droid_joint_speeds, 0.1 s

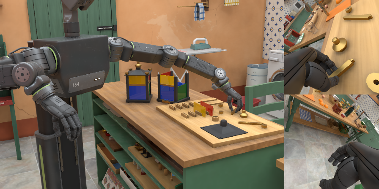R joints 113 96 -107 128 -97 59 -166, 416 -343 226, 0 0 -100, 94 34 0, 40, tips 13 13 104, 18 66 105, 3 66 106, -10 66 102, -23 68 92. L joints 66 69 -101 34 147 -36 -53, 483 677 32, 0 -1 -100, -99 -14 0, 8, tips 13 -31 103, 20 -52 105, 5 -52 104, -8 -35 48, -18 -34 43. Torso joints 785. Base. Camera 1133 -869 572, -61 74 -26, 78 63 -3

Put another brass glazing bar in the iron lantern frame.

[0.00, 0.01, 0.00, 0.01, 0.00, 0.00, -0.01, 0.50, 0.000, 0.000, 0.000, 0.000, 0.000, 0.000, 0.000, 0.000, 0.000, 0.000, 0.000, 0.000, 0.000, 0.000, 0.000, 0.43, 0.29, -0.17, 0.45, -0.48, -0.01, 0.42, 1.00, 0.000, 0.000, 0.000, 0.000, 0.000, 0.000, 0.000, 0.000, 0.000, 0.000, 0.000, 0.000, 0.000, 0.000, 0.000, 0.000, 0.000, 0.000, 0.00]
